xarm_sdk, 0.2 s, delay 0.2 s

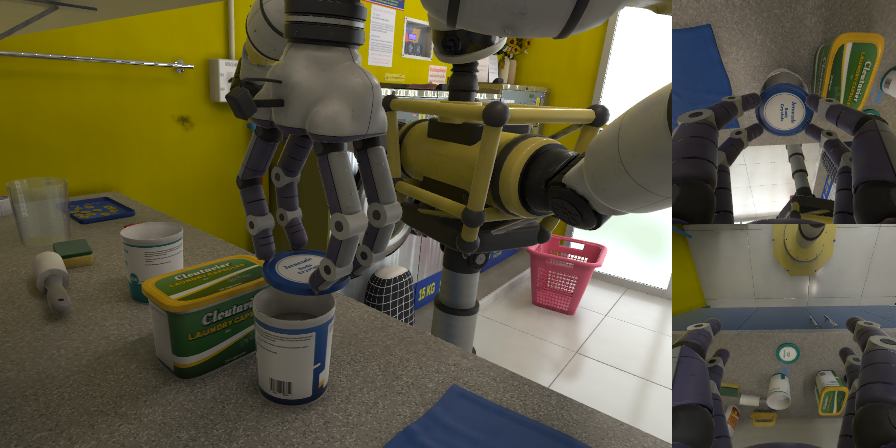R 467 0 262, 0 0 -100, -39 92 0, 202, tips 29 -117 235, 29 116 235, -29 116 235, -29 -116 235. L 637 456 189, 1 -8 -100, 39 -92 8, 73, tips 30 48 235, 29 -51 235, -29 -51 235, -29 52 235. Camera 818 938 382, -39 -87 -29, -92 39 4
right.set_servo_cartesian([467.5, 0.2, 261.7, -179.9, 0.0, -156.8])
right.set_gripper_position(850)
right.move_thumb(29.5, -116.6, 234.7)
right.move_index(29.5, 116.4, 234.7)
right.move_middle(-29.5, 116.4, 234.7)
right.move_ring(-29.5, -116.4, 234.7)
left.set_servo_cartesian([637.2, 455.6, 188.6, 175.4, 1.3, 22.7])
left.set_gripper_position(309)
left.move_thumb(29.7, 48.0, 234.6)
left.move_index(29.5, -50.8, 234.9)
left.move_middle(-29.5, -50.6, 234.8)
left.move_ring(-29.5, 52.1, 235.1)

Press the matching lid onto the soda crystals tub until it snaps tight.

right.set_servo_cartesian([467.4, 0.4, 261.7, -180.0, 0.0, -156.8])
left.set_servo_cartesian([653.6, 459.3, 175.2, 175.0, -0.1, 23.1])
left.set_gripper_position(247)
left.move_thumb(29.5, 41.5, 233.4)
left.move_index(29.5, -38.4, 232.7)
left.move_middle(-29.5, -38.5, 232.8)
left.move_ring(-29.5, 38.1, 233.0)
